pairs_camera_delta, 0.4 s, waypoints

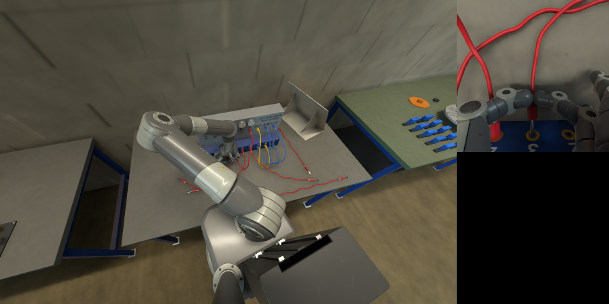R 1 65 999, 2 68 74, -98 15 -12, 0, tips 0 -12 159, 30 94 177, 0 10 162, -30 95 176. Base. Head -24 56. Camera 1697, 0 -55 -83

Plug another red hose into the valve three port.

position x=-3 y=-9 z=-7 rotation rx=+8.9 ry=-2.8 rz=-5.7 thumb thumb_x=+0 thumb_y=+12 thumb_z=-8 index index_x=+0 index_y=+0 index_z=+0 middle middle_x=+0 middle_y=-19 middle_z=-12 ring ring_x=+0 ring_y=-1 ring_z=+0 | base forward=+0 left=+0 turn_left=+0.0
